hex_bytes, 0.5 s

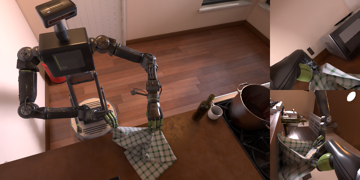R -81 903 391, 67 26 -70, 65 -66 37, 0, tips 15 38 125, 21 49 125, 4 48 126, -13 47 122, -27 48 109. L 104 804 329, 0 82 -57, -2 57 82, 0, tips 15 -36 125, 22 -51 126, 3 -52 126, -12 -47 122, -27 -90 109. Camera 1946, 3 81 58, 100 -3 0

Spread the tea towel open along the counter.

53F9F97AC7A07353F6FFF80080080080080080080080080080080080080080080057D7EE51193F7AB716FFF800800800800800800800800800800800800800800800
